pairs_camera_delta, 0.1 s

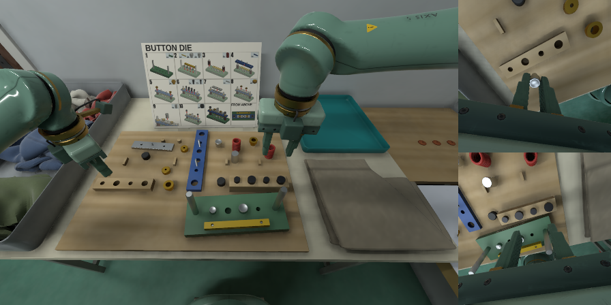R 111 -7 412, -1 64 77, 100 5 -3, 44. L -317 41 452, 0 64 77, 75 51 -42, 16. Base. Head 0 50. Camera 498, 0 -64 -77

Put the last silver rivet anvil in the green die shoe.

R: position x=+43 y=-49 z=+22 rotation rx=-0.3 ry=+4.1 rz=+4.0 | L: position x=+67 y=+4 z=-12 rotation rx=-0.3 ry=+1.0 rz=+0.7 grip=-16 | base forward=+0 left=+0 turn_left=+0.0 | head pan=-0.1 tilt=+0.0
